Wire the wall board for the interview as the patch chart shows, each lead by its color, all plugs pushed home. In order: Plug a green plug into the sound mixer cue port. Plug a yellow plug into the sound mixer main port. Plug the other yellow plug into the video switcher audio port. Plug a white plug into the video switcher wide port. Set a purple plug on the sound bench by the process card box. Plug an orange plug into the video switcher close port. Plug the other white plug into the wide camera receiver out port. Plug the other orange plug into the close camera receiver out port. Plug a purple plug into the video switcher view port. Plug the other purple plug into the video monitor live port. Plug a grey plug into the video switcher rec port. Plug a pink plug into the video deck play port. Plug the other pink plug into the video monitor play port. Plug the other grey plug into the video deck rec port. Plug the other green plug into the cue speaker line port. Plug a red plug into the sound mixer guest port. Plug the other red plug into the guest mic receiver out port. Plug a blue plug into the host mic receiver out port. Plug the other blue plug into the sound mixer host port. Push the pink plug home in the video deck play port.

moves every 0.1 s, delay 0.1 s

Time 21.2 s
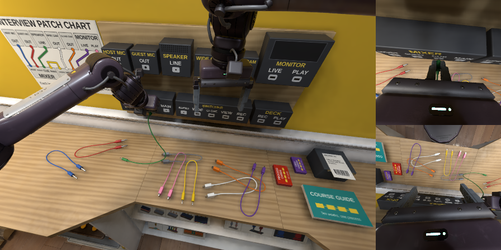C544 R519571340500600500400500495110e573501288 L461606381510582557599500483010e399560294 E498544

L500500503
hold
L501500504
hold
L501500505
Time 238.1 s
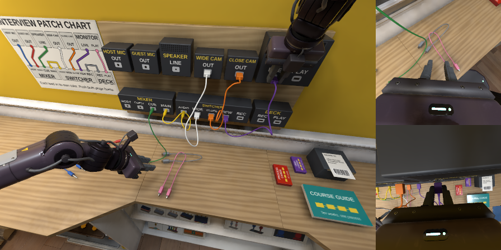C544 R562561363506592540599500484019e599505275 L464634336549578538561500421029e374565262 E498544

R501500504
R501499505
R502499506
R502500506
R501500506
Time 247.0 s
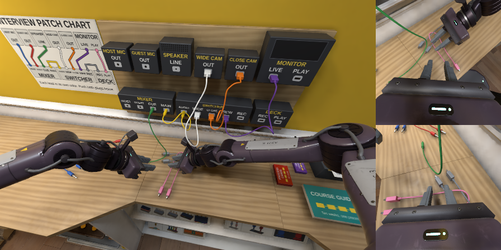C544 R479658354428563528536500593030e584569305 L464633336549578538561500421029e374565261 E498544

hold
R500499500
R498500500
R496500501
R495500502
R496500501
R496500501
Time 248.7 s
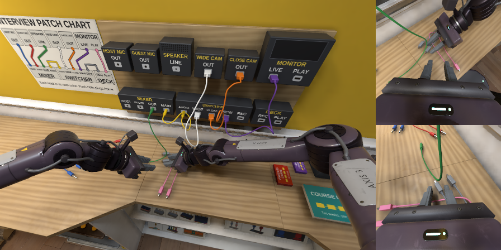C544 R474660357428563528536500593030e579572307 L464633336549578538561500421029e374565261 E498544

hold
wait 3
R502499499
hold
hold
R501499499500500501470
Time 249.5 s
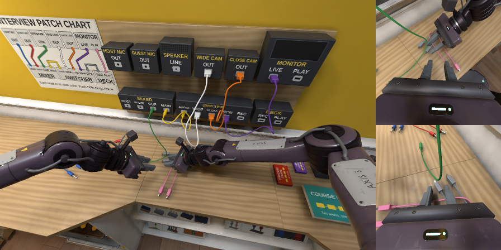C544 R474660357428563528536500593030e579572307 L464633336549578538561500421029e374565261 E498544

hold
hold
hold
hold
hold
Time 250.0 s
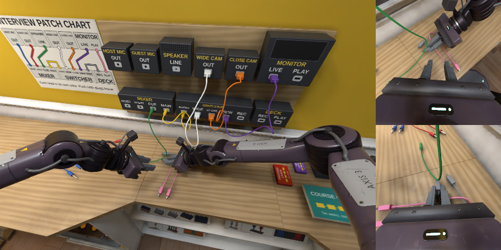C544 R474660357427563528536500593011e579572307 L464633336549578538561500421029e374565261 E498544

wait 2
L503502499500497500500
L505506499500493500503
L507510499501490500500
L509512499501487500496
L510514499501485499500
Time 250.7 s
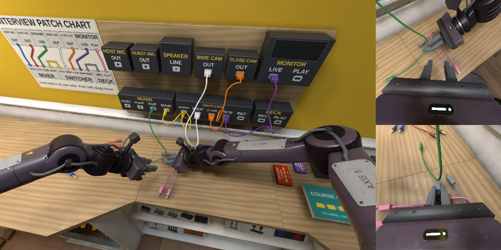C544 R474660357427563528536500593011e579572307 L465636336546578542568500427029e375566262 E498544

L510516500501484499490
L511517500501484500500
L512518501501485500500
L513524504501488500500
L514530507501491500500e518519517
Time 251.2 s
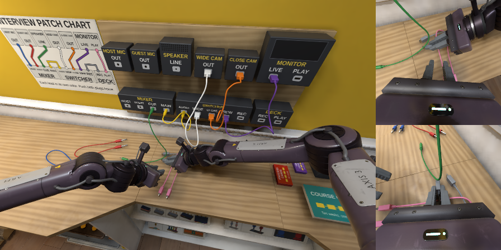C544 R474660357427563528536500593011e579573307 L471645336532577555586500450022e379574268 E498544

L513526507501495500500
L510518506501499500503
L505509502500500500500
hold
hold
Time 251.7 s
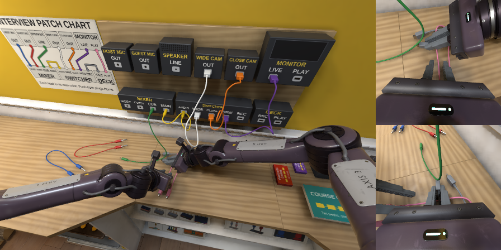C544 R474661357427563528536500593011e579573306 L476658340527577558590500457022e386582273 E498544

L500499500500500500494
hold
hold
L500499499501500500504
hold
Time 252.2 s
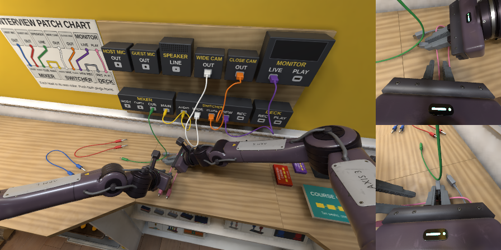C544 R474661357427563528536500593011e579573307 L476658340527577558590500457019e386582274 E498544

hold
hold
L502501500
L502503502
L502504502
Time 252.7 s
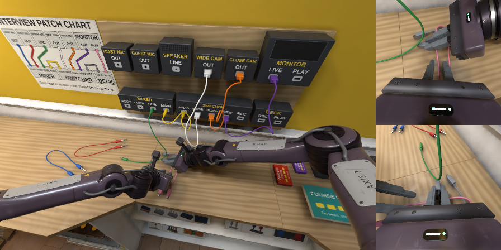C544 R474661357427563528536500593011e579573307 L477658340527576559590500457019e386582273 E498544

L502504502
L502504502
L502504502499501500500
L502504502
L501503501
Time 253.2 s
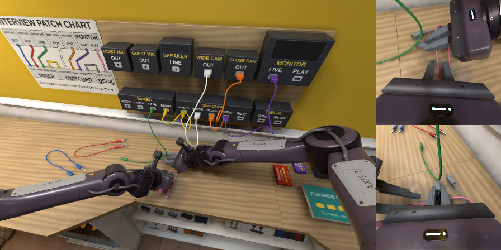C544 R474661357427563528536500593011e579573307 L477661342528577558590500457019e388583275 E498544

L500502499
L500502499
L500502500
L501501500
hold
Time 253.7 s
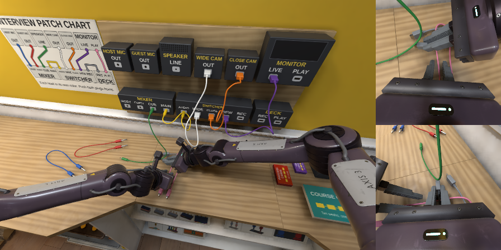C544 R474661357427563528536500593011e579573307 L477662343528577558590500457019e388584275 E498544

hold
L500499499500500500480
hold
hold
hold
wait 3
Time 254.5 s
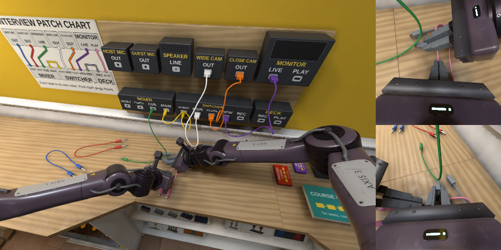C544 R474661357427563528536500593011e579573307 L477662343528577557590500457002e388584275 E498544

hold
R503498498 L498499498
R505496496 L495499497
R507493495 L492498495
R508492493 L490497494
R508493492 L488497494501501500500
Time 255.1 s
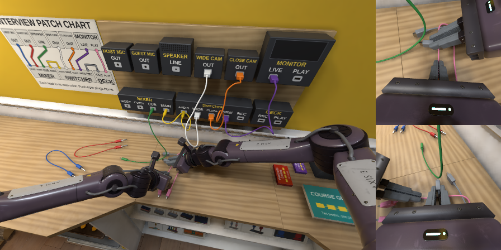C544 R476659355427563528536500593011e581571306 L475662341528577557590500457002e387583273 E498544

R506495489 L487498494501502500500
R504496487 L486498493500504500500
R503497486 L485497494500505500500
R503497485e503495499 L485497494500505500500e490489491
R502497484500499500500 L485498494500505500500
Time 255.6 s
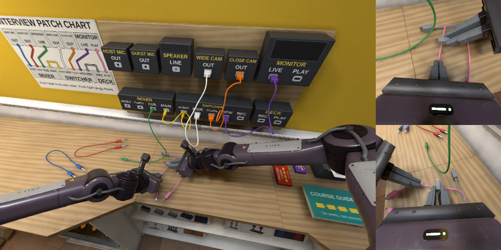C544 R479657349427563528537500593011e586570304 L467661338531577556587500451002e381579267 E498544

R501496485 L485498494500505500500
R502497484 L484498494500505500500
R502497484 L484498494500505500500
R502497484 L485498494500505500500
R503497485 L485498494500505500500
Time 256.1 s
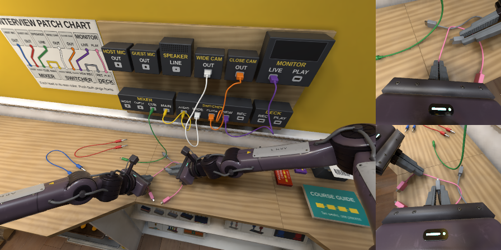C544 R480655341427563528536500593011e589568303 L458660335537577553582500443002e376574260 E498544

R503496486 L485498493501505500500
R505495487 L487497494501506500500
R510495488 L489495495500507500500
R514493489 L490491497500507500500
R517492490 L492489497500507500500
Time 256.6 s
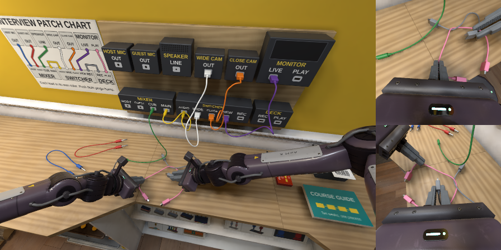C544 R483653334427563528536500593011e594567301 L451658333543576549575500434002e372569254 E498544

R518491490 L493488496500508500500
R519491490 L493488496500508500500
R518492491 L494488497500508500500
R518492491 L493488497500508500500
R519492491 L492489497500509500500
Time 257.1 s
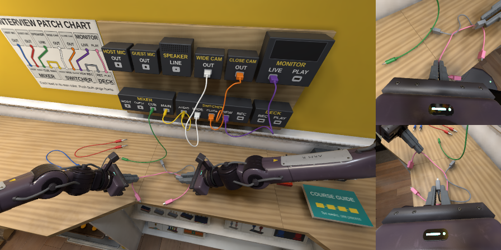C544 R493649330427563528536500593011e603563295 L446652332550576542564500423002e370565250 E498544

R519492491e518499482 L492489497500508501500
R514494493 L493490498500506501500
R510496494 L496493498500505500500
R505497497 L497497499
hold
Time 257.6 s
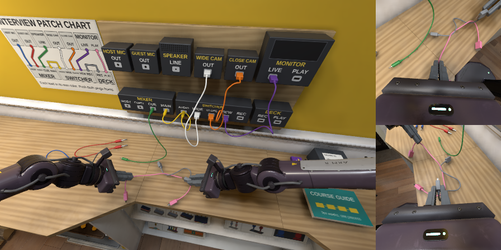C544 R500646326427563528536500593011e611561287 L442647331554576535554501416002e369562247 E498544

hold
L501499499
hold
hold
L501499499
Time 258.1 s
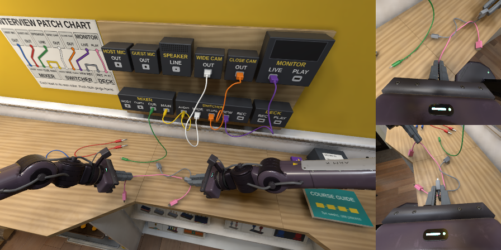C544 R500646326427563528536500593011e612561286 L442647331554576535554500416002e369562247 E498544

hold
hold
L501499499
hold
hold
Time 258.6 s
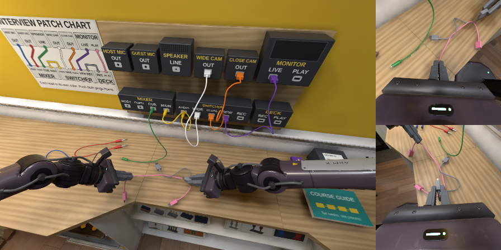C544 R500646326427563528536500593011e612561286 L443647331554576535554500416002e369562247 E498544

hold
hold
hold
R506499499
R511499498500501500500 L501497499500501500500
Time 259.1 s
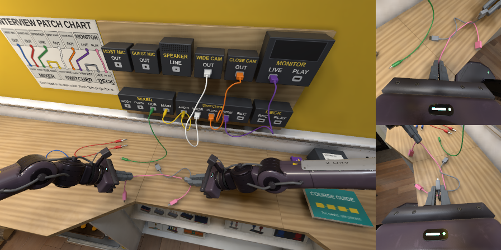C544 R500646326427563528536500593011e612561286 L443647331554576535554500416002e369562247 E498544

R516499498 L501495499500502500500
R521498498500501499500 L501494499500502500500
R523498497 L501495499500502500500
R522499497e512500481 L501495499500502500500
R522499497499501500500 L500494499500502500500
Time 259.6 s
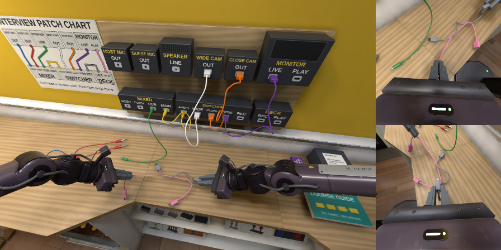C544 R510645325428563529537500593011e617560279 L443645331555576533551500414002e369562247 E498544

R523499497499501499500 L500494499500502499500
R522498497 L501495499500502499500
R522498498500501499500 L501495500501502500500
R522498498 L501495500501503500500
R523498498 L501495499
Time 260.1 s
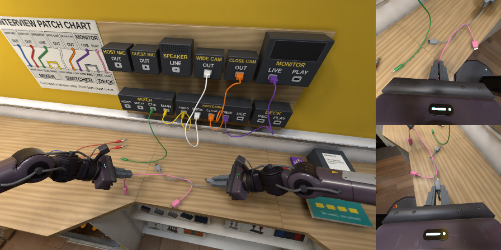C544 R523645325430565529539500592011e623559268 L443643331557576532548500412002e369562247 E498544

R523498497 L501496499500502500500
R522498497500501500500 L501496499500502500500
R522498497500501499500 L500495499500502500500
R522498498500501499500 L500495499500502500500
R522498498 L500495499500502500500
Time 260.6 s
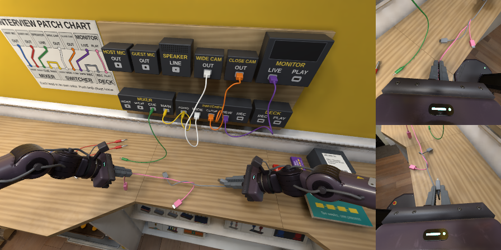C544 R535644324430565530540500592011e627557257 L443641331559575529544500410002e369561248 E498544

R522499497499501499500 L500495500500502499500
R522499497 L499495500500502499500
R522498498 L500495499500502500500
R521498498 L500495499500502500500
R521498498500501499500 L500495499500503500500
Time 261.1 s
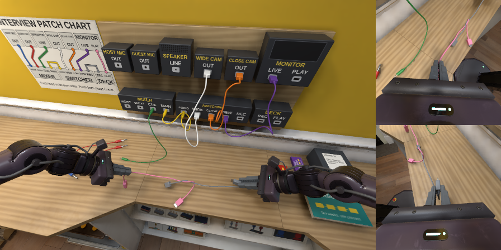C544 R547643323431566530541501591011e629557247 L443638331561575527541500409002e369561248 E498544

R522498498 L500495499
R522498498 L501495499501502500500
R521498498500501500500 L500495499501502500500
R520499498 L500495499500502500500
R517499498500501499500 L499495499500502500500
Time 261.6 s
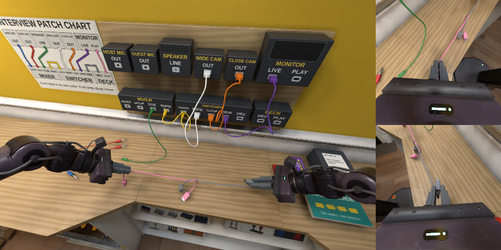C544 R559642322432566532542500591011e630556240 L443636331562575525537500407002e369561249 E498544

R512499498
R506499498 L500498500
R502499499 L500499499
hold
R500499499
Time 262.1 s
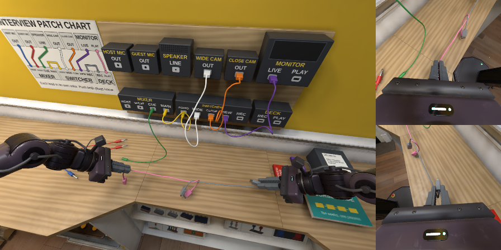C544 R563642322433567532543500590011e630556237 L443635331562575524535500406002e369560249 E498544

hold
hold
R499499499 L499499499
L498499499
hold
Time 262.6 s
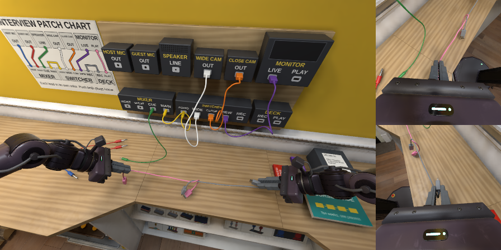C544 R563642322433567532543500590011e630556237 L443635331562575524535500406002e369560249 E498544

hold
hold
hold
hold
hold
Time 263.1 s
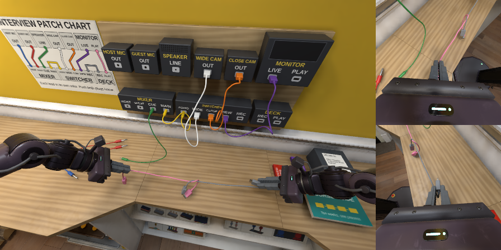C544 R563642322433567532543500590011e630556237 L443635331562575524535500406002e369560249 E498544

hold
hold
hold
hold
hold
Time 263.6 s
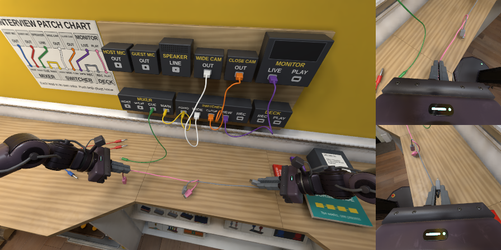C544 R563642322433567532543500590011e630556237 L443635331562575524535500406002e369560249 E498544

hold
hold
hold
hold
hold
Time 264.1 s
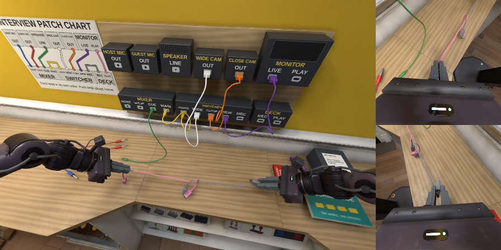C544 R563642322433567532543500590011e630556237 L443635331562575524535500406002e369560249 E498544

hold
hold
hold
hold
hold
L499500499
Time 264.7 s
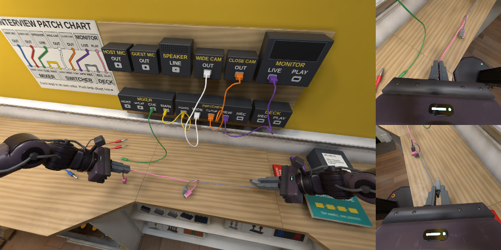C544 R563642322433567532543500590011e630556237 L443635331562575524535500406002e369560249 E498544

R502500499 L497500499500501499500
R504500499 L495501500500502499500
R506500500 L494501500500502500500
R506500500500501500500 L495500500
R506500499 L495500500500502500500
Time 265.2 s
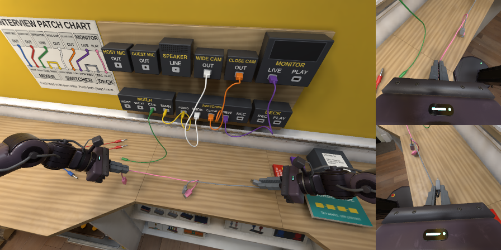C544 R564642322433567532543500590011e630556237 L441636331563574522533500406002e369560249 E498544

R506499499 L495500500500502500500
R506499499 L495501500500502500500
R506500499500501500500 L494501501500502500500
R506500500e500503499 L494501501500502500500
R506500500 L495500500e500498504
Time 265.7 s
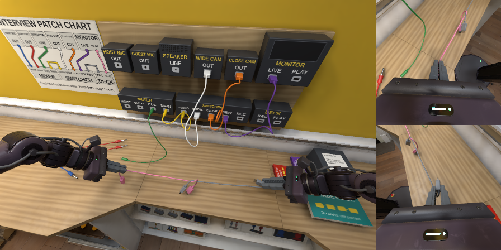C544 R567643322433567533544500590011e630556235 L439636332564574520530499404002e369561250 E498544

R506499500500501499500 L495500500500502501500
R506499500 L494500501
R506499500 L494502501500502500500
R506499500 L494502501
R505499500 L494501501501502500500
